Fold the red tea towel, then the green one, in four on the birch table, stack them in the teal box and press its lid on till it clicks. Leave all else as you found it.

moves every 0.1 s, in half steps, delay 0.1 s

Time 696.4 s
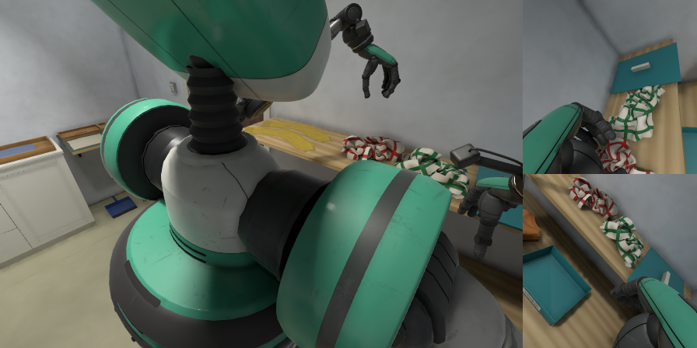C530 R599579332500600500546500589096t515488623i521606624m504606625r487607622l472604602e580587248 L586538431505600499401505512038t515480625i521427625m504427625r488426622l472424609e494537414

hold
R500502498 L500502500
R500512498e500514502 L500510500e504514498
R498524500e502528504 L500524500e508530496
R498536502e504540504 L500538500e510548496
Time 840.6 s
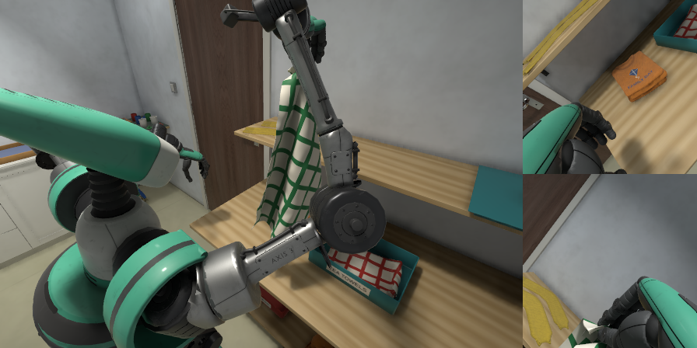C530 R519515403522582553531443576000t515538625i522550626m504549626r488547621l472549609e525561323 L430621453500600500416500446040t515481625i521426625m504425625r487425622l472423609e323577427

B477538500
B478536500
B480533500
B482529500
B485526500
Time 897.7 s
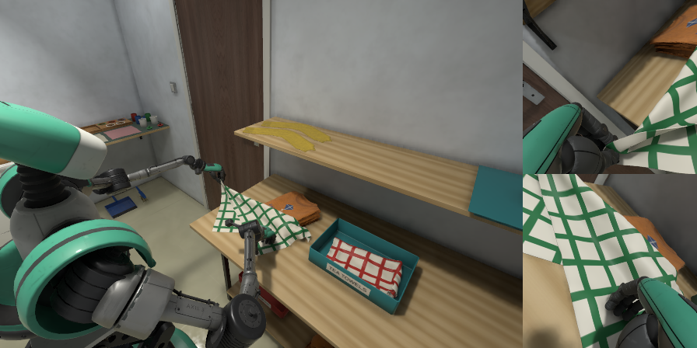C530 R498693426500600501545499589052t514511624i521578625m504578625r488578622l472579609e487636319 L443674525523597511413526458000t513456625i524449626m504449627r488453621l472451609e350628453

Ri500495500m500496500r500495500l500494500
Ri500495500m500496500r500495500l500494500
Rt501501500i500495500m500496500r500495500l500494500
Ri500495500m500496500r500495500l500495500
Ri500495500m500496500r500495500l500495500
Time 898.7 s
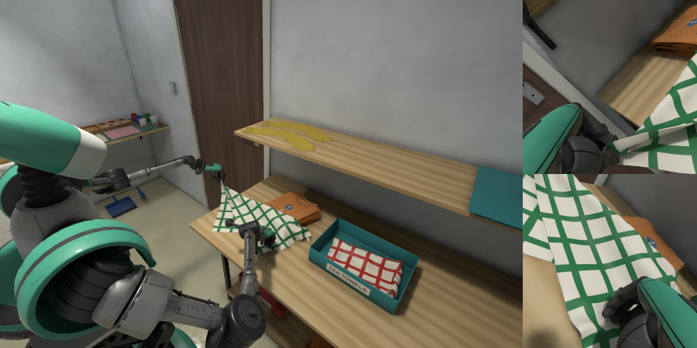C530 R498693426501600502545498589040t514510624i521565625m504565625r488563622l472562609e487636319 L443674525523597511413526458000t513456625i524449626m504449627r488453621l472451609e350628453

Ri500495500m500495500r500495500l500495500
Ri500494500m500495500r500495500l500496500
Ri500494500m500495500r500495500l500495500
Ri500494500m500495500r500495500l500495500
Ri500494500m500495500r500495500l500495500
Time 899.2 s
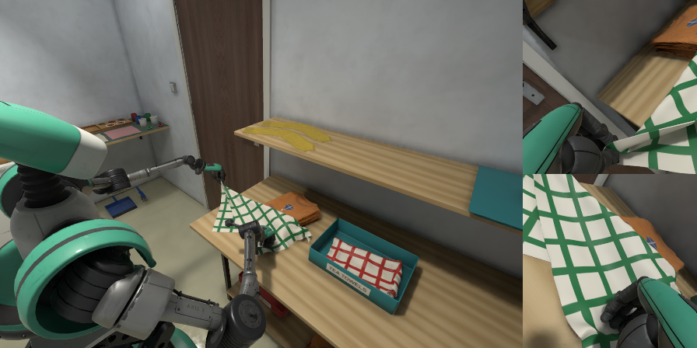C530 R498693427501600502545498589033t515510624i521558626m504558625r488555622l472554609e487636319 L443674525523597511413526458000t513456625i524449626m504449627r488453621l472451609e350628453

Rt500502501i500494500m500495500r500495500l500495500
Ri500493500m500495500r500495500
Ri500493499m500494500r500495500
Ri500494498m500494500
Rm500495500
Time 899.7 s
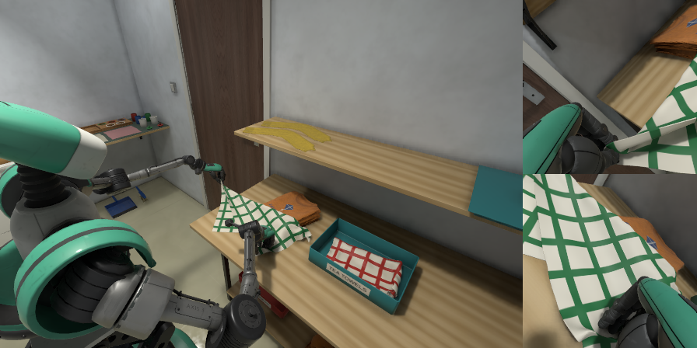C530 R498693426501600502545498589022t514511624i521548625m504550625r488548622l472549609e487636319 L443674525523597511413526458000t513456625i524449626m504449627r488453621l472451609e350628453

Rt501520498i499494498m501498499
Rt502533494i499490496m501496497
Rt504542489i498485493m501494496
Rt504532490m500492497
R502512498t503528490
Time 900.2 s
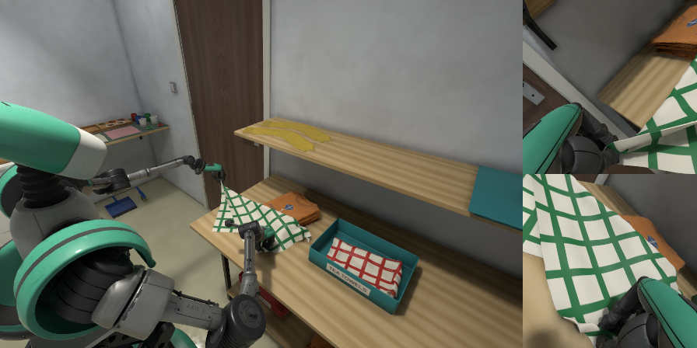C530 R498693426500600501545498589000t515529623i521542623m504545623r488547622l472549609e487636319 L443673525523597511413526458000t513456625i524449626m504449627r488453621l472451609e350628453

Rm501493497
Rt503529490
Rt503529489
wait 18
R502508498 L504494496t505472487i495517493m500511495
R502502498t503527490 L506484492t505471486i495518492
R502490500500498500500 L508470484500500502500m501511494
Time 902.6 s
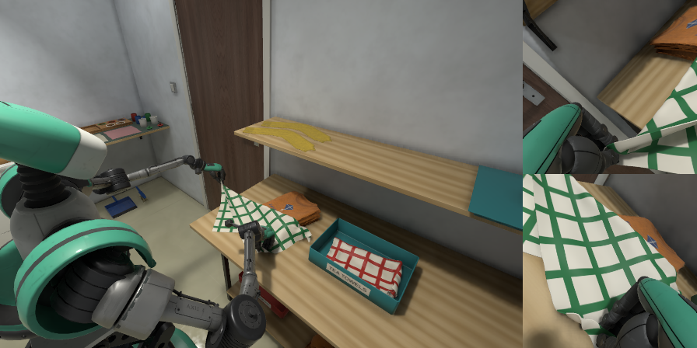C530 R498693426501600501545498589000t515531623i521544623m503545624r488547622l472549609e487636319 L444672524523597511413526458000t512456625i522449626m503449626r488453621l472451609e349627453

R502478500i498488494m502494497e510486498 L510458476t506470486
R502464498500498500500 L514446468498500502500
R500458498498496500500 L514438462496500504500e488478512
R500454498 L514434462e490476512
R500452496498496500500 L512434462498500504500
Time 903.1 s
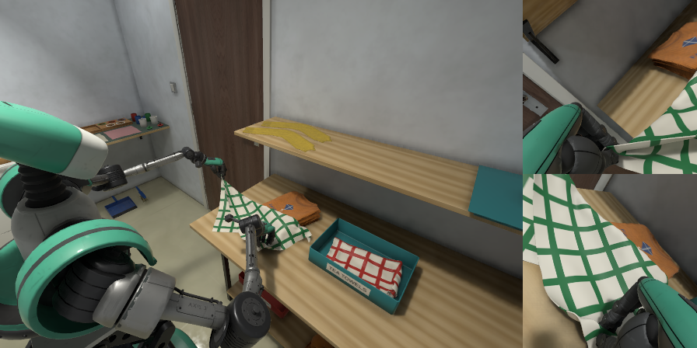C530 R498684426500600501543499590000t515531623i521544623m507545625r488547622l472549609e490632318 L447658516521597510412523457000t512456624i521449626m504449626r488453621l472451609e345623456

R502444492 L507432460498500506500
R504436486498498502500 L499432456496500508500
R508422476498498502500 L485430454494500508500
R510410470t503526490 L477426454494500510500
R510404466498496502500 L471424452494500512500
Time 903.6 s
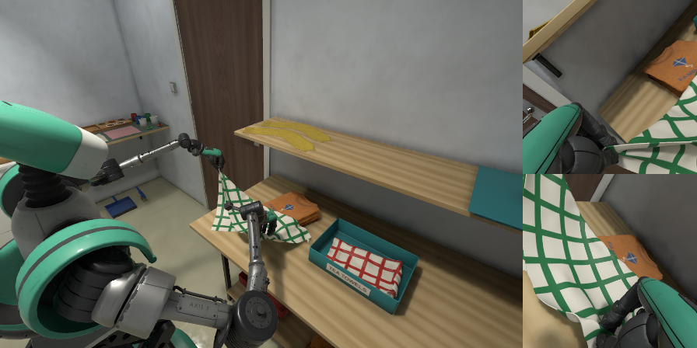C530 R500666421500600500541500591000t515531623i521544623m507545625r488547622l472549609e494625314 L445639504514599507411516456000t512456624i521449626m504449626r488453621l472451609e341617458

R510402464 L469424450494500512500
R512400464496498502500e518454480 L467426450494500512500
R510400462496498502500 L467426452492500512500
R507402460 L465428448492500512500
R503406454496498500500 L463434444494500512500
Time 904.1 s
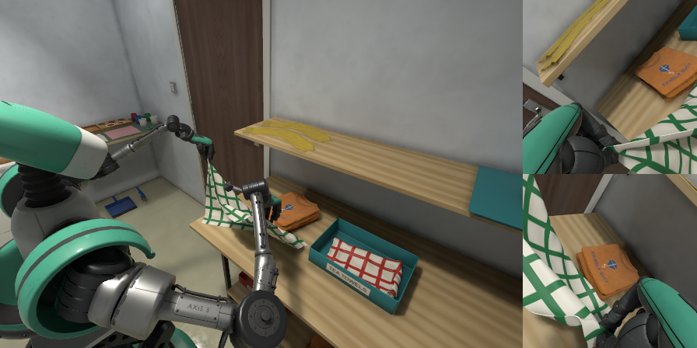C530 R502639411499600498539502592000t515531623i521544623m507546625r488547622l472549609e498614308 L435620490504600502411504455000t512456624i522449626m504449626r488453621l472451609e338610460

R495410448496498502500 L457442437494500510500e480470504
R485414440496498502500 L453450431494500508500
R477420434496500502500 L447456425496500508500
R473424430496500502500 L445462421496500506500
R473424430496500502500 L445464421496500506500
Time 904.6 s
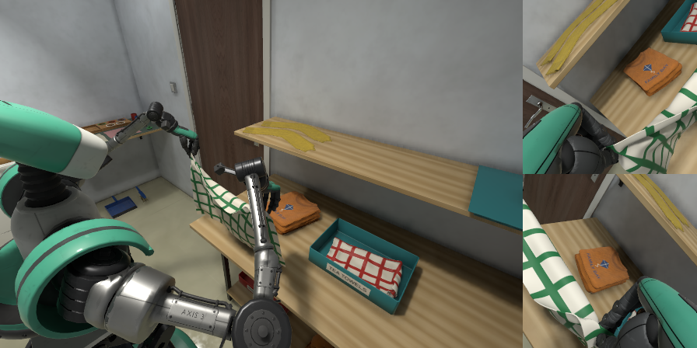C530 R498617395498600496538505592000t515531623i521544623m507546625r488547622l472549609e499605299 L422607471497600499411497454000t512456624i522449626m504449626r488453621l472451609e330604459

R473426430494500502500 L447464423496500506500
R475432438 L453468429496500506500
R479444448496500502500 L459472441496500506500
R486458462 L471480458
R490474476 L482488474496500504500
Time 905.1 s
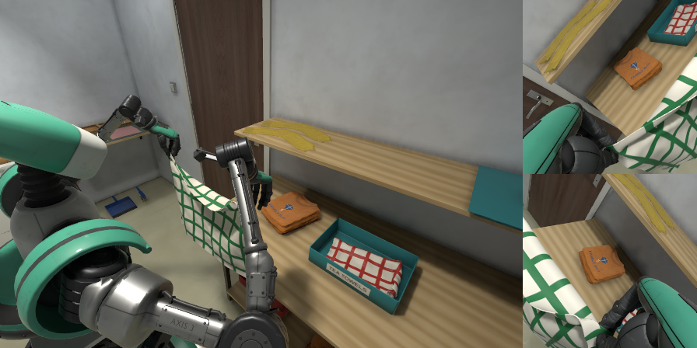C530 R492600379498600493538507592000t515531623i521544623m507546625r488547622l472549609e498598292 L410599454493600497412493453000t512456624i522449626m504449627r488453621l472451609e325600458

R496486490498500502500 L492494486
R500496498
R500500500
hold
hold
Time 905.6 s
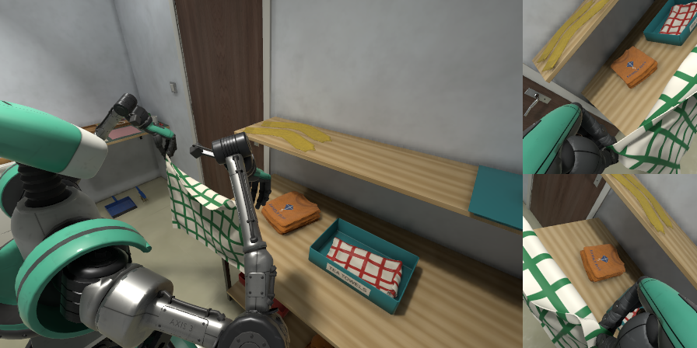C530 R491599378497600492538509592000t515531623i521544623m507546625r488547622l472549609e498597292 L409599453492600496412491453000t512456624i522449626m504449627r488453621l472451609e325599459

hold
hold
hold
hold
hold
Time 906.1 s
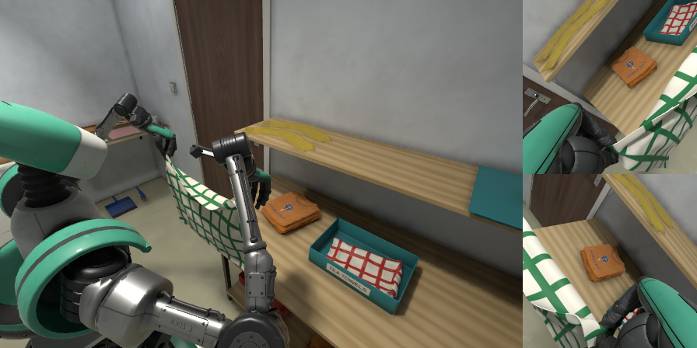C530 R491599378497600492538509592000t515531623i521544623m507546625r488547622l472549609e498597292 L409599453492600496412491454000t512456624i522449626m504449627r488453621l472451609e325599459

hold
hold
hold
hold
hold
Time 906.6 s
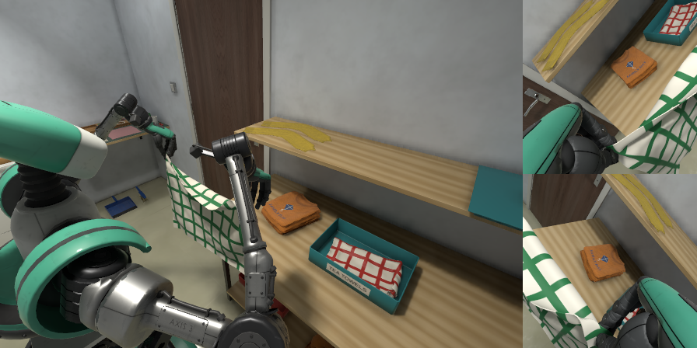C530 R491599378497600492538509592000t515531623i521544623m507546625r488547622l472549609e498597292 L409599453492600496412491454000t512456624i522449626m504449627r488453621l472451609e325599459

hold
hold
hold
hold
hold
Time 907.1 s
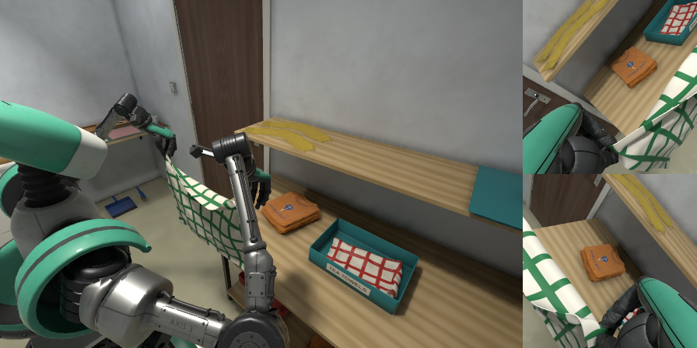C530 R491599378497600492538509592000t515531623i521544623m507546625r488547622l472549609e498597292 L409599453492600496412491454000t512456624i522449626m504449627r488453621l472451609e325599459

hold
hold
hold
hold
hold
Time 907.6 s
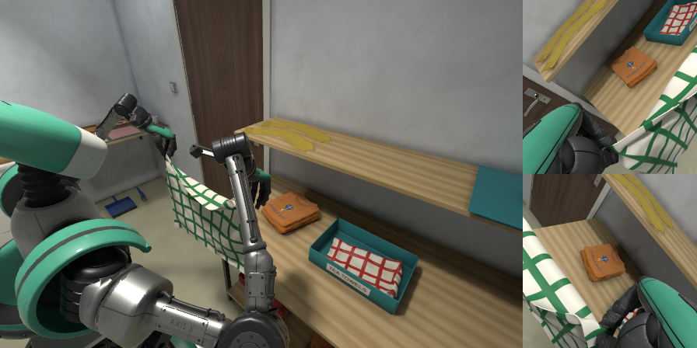C530 R491599378497600492538509592000t515531623i521544623m507546625r488547622l472549609e498597292 L409599453492600496412491454000t512456624i522449626m504449627r488453621l472451609e325599459

hold
hold
hold
hold
R502498498 L498498502
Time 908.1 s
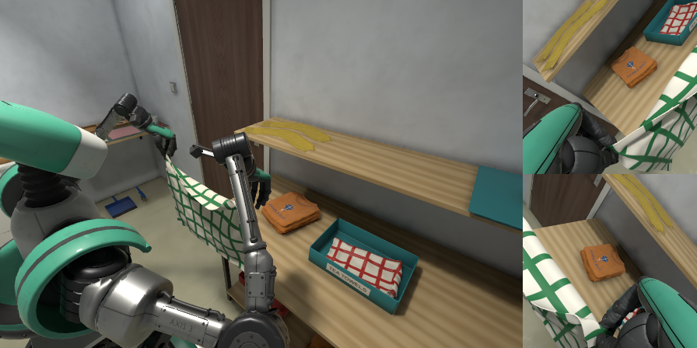C530 R491599378497600492538509592000t515531623i521544623m507546625r488547622l472549609e498597292 L409599453492600496412491454000t512456624i522449626m504449627r488453621l472451609e325599459

R504498496 L496498504
R504500496 L494500504
R504500496 L494500504
R504500496
R504500496 L496498504
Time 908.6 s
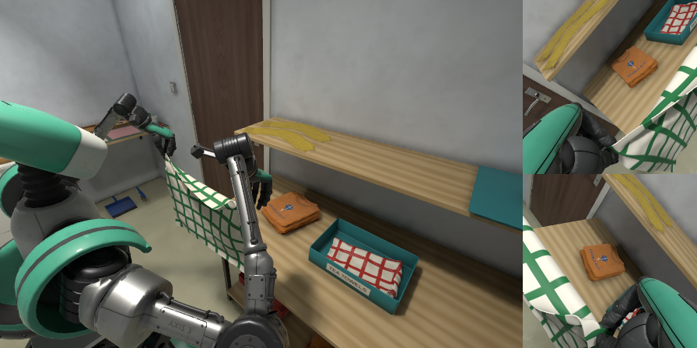C530 R492599377497600492538509592000t515531623i521544623m507546625r488547622l472549609e498597290 L408599454492600496412491454000t512456624i522449626m504449627r488453621l472451609e323599458

hold
L498500500
hold
hold
hold
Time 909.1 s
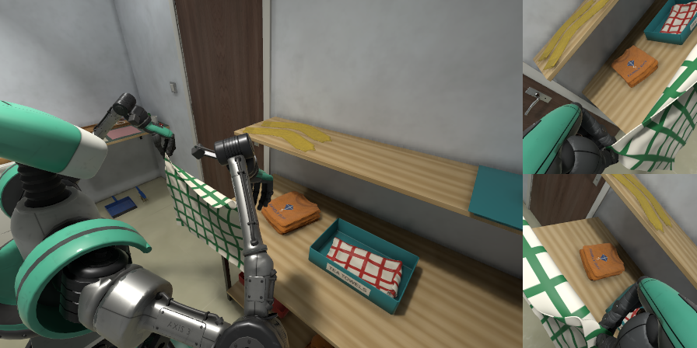C530 R493599377497600492538509592000t515531623i521544623m507546625r488547622l472549609e497597290 L408599454492600496412491454000t512456624i522449626m504449627r488453621l472451609e323599458

hold
hold
hold
hold
hold
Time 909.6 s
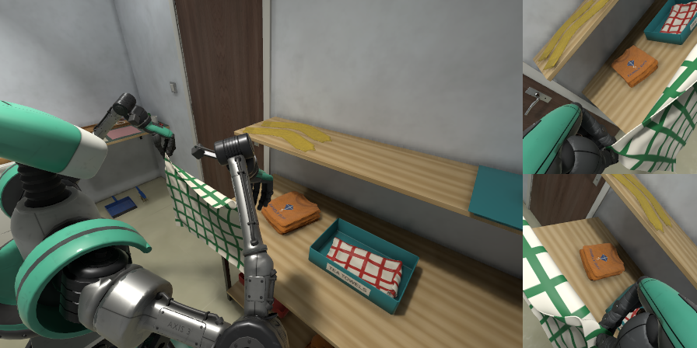C530 R493599377497600492538509592000t515531623i521544623m507546625r488547622l472549609e497597290 L408599454492600496412491454000t512456624i522449626m504449627r488453621l472451609e323599458

hold
hold
hold
hold
hold
hold
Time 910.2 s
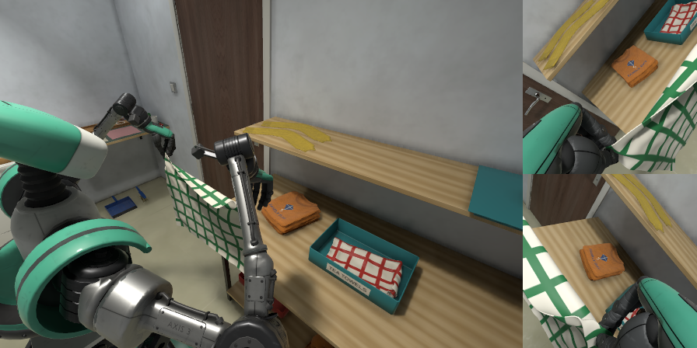C530 R493599377497600492538509592000t515531623i521544623m507546625r488547622l472549609e497597290 L408599454492600496412491454000t512456624i522449626m504449627r488453621l472451609e323599458

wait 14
R500512498 L498508500
R498528498498500500500 L498522498500500502500
R494550496496500502500 L496540496498500502500
R492570496 L494554496498500504500
R490590496496500502500 L492568494498500506500
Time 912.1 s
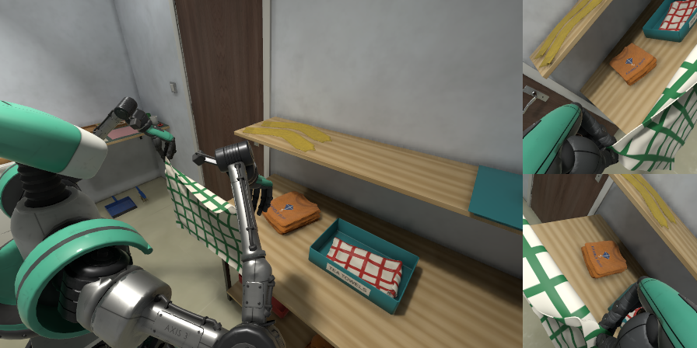C530 R492607376496599490538511592000t515531623i521544623m507546625r488547622l472549609e495598284 L407605453491599495412490454000t512456624i522449626m504449627r488453621l472451609e318601456

R490604496494500502500 L492578492496500506500
R492608496494500502500 L492582494496500504500
R494604498496500502500 L496582500498500504500
R502594508500500502500 L506578508500500502500
R514584518504500500500 L518574520502500498500
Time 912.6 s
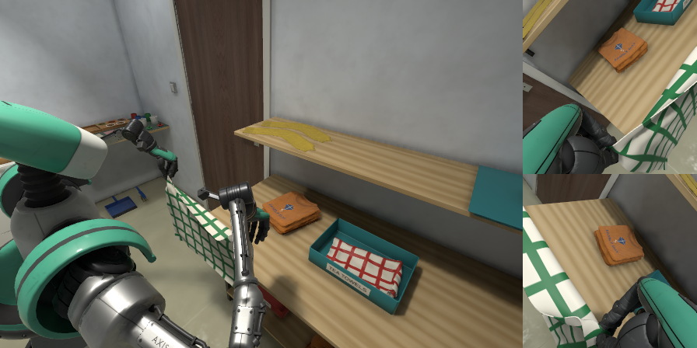C530 R490635376494599485537516591000t515531623i521544623m507546625r488547622l472549609e491598277 L406626453486599493413484454000t512456624i522449626m504449627r488453621l472451609e310603452

R526570530508500496500 L530570534504500492500
R536560538510500494500e506524516 L539566545504500490500e506520502
R539554545512500494500 L543564551506500488500
R543552547514500494500 L547562555508500486500
R543552547514500494500 L549562555508500486500
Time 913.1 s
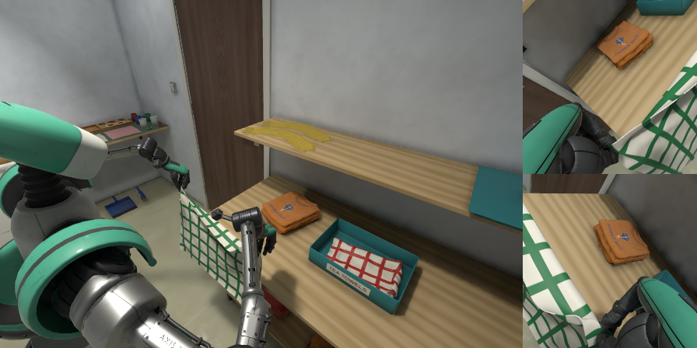C530 R498653385497600493537508592000t515531623i521544623m507546625r488547622l472549609e493606281 L415645463493600496412492454000t512456624i522449626m504449627r488453621l472451609e313609452

R543550547514500494500 L549562555508498486500
R543548547514502494500 L549560555508498486500
R545544549516502494500 L549556557508500486500
R545536551516500492500 L549544557508500486500
R547526553514500492500 L549532557508500486500
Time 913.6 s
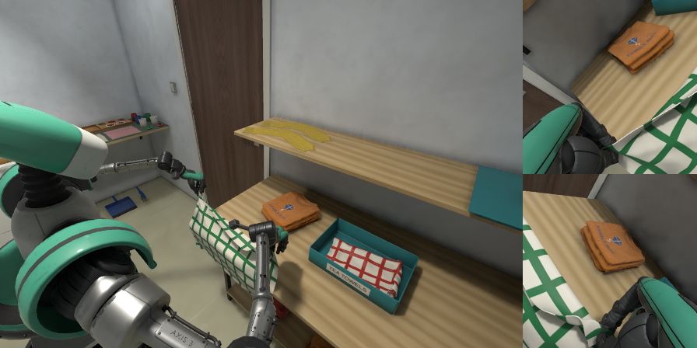C530 R510666398502600506538494592000t515531623i521544623m507546625r488547622l472549609e493616289 L429661478505600502411505454000t512456624i522449626m504449626r488453621l472451609e322620452

R551514555514500494500 L551518559508500486500
R553502557514502494500 L553506561508498486500
R553496557514502494500 L553498561508498486500
R553494559514500494500 L553492561508500486500
R553494559514500494500 L553492561508500486500
